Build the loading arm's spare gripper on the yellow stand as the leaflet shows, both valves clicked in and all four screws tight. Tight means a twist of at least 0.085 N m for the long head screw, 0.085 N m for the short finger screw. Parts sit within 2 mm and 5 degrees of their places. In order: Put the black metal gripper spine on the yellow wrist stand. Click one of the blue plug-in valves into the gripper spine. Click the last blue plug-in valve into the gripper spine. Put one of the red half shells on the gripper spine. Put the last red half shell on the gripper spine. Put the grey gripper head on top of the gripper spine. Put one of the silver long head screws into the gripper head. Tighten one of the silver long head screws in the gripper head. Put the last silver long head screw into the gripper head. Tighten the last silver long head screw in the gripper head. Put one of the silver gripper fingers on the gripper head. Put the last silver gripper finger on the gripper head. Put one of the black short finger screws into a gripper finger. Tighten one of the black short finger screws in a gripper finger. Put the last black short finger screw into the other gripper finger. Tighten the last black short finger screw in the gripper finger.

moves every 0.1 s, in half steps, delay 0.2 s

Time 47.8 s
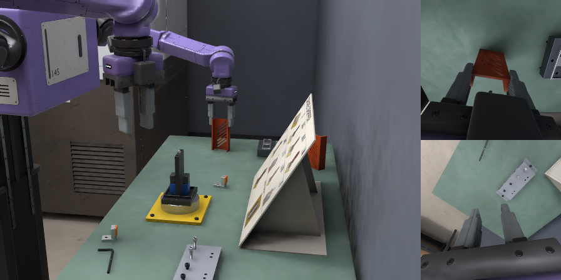C518 R468568472500600500575500566034e386504455 L509625674500600500593500463057e434551706

hold
L499476499
L500450494500502500500
L497426470500504500500
L496418442500508500500
L494422411501516501500
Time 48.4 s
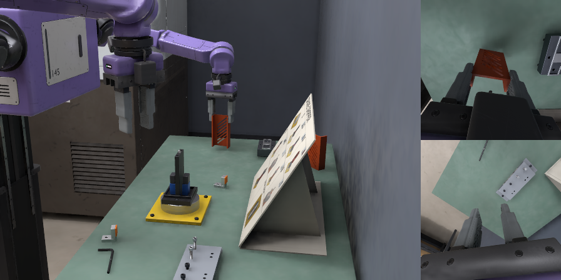C518 R468568472500600500575500566034e386504455 L510620674501600500593499463057e433551706

L493434391501524501500
L493450383499530501500
L491460379499536501500
L491466376497540500500
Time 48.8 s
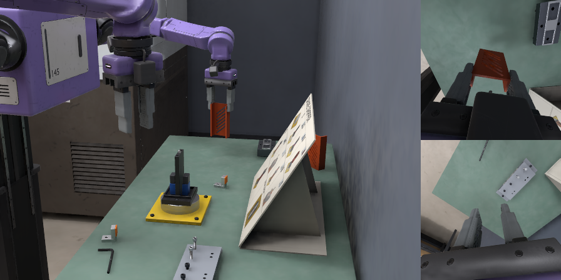C518 R468567472500600500575500566034e386504455 L508607658500600501589500454057e438543706

L490470372497546500500
L490474372497550500500
L488478370499554501500
L488480370499556501500
